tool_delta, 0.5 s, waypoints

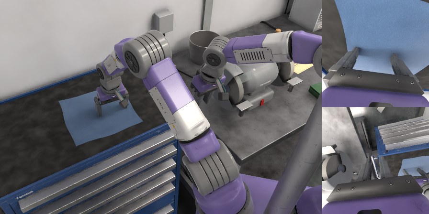R 135 701 762, -11 98 17, -85 0 -52, 27. L -191 832 864, -9 98 19, -90 0 -44, 94. Camera 1808, 0 69 72, 100 0 0

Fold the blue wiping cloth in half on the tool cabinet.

R499500500 L507428503498500491501
